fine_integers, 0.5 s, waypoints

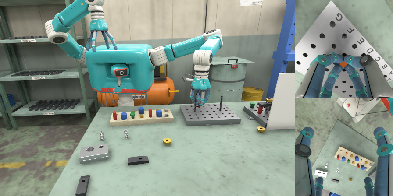R 352 39 322, 0 0 -100, 0 100 0, 126, tips 0 -73 123, 72 0 123, 0 72 123, -72 0 123. L 347 510 58, 0 0 -100, -97 -23 0, 9, tips 0 10 122, 11 0 122, 0 -12 123, -11 0 122. Base. Camera 1156 452 395, -91 -22 -36, -22 97 -4
35235,3923,32171,-2,-31401,0,12610,0,-7254,12323,7235,0,12329,0,7235,12329,-7235,0,12329,34746,51020,5756,-24663,19437,1,901,0,1020,12230,1126,0,12219,0,-1221,12268,-1119,0,12217,0,0,0

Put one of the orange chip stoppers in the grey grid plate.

35236,3904,32162,0,-31398,-4,12610,0,-7253,12323,7235,0,12329,0,7235,12329,-7235,0,12329,34746,51020,4556,-24759,19327,-3,0,0,-296,11444,-872,-100,10921,0,1076,10720,880,-100,11006,1,0,0
